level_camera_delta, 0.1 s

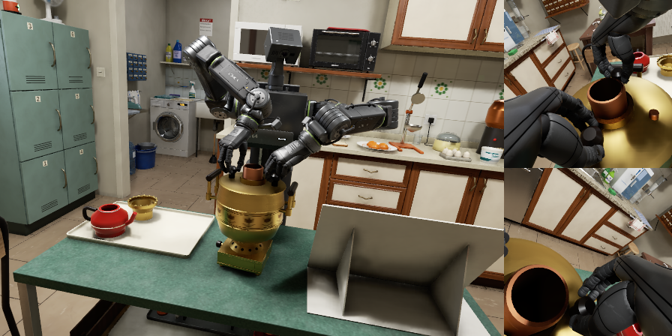R -31 254 830, 0 100 0, -70 0 -71, 23, tips 13 21 105, 20 55 105, 5 59 106, -8 34 53, -18 33 47. L 86 254 797, -17 93 33, 88 0 47, 20, tips 12 -24 104, 20 -55 105, 5 -57 105, -9 -36 47, -18 -36 43. Base. Camera 532, 2 29 96, 100 -8 0

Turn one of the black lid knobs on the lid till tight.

R499500501500433500509t499494500i500507500m500506500r500500501l500500500 L500500500500500500485t502484496i498508498m500509497r500500500l500500500 B500500500
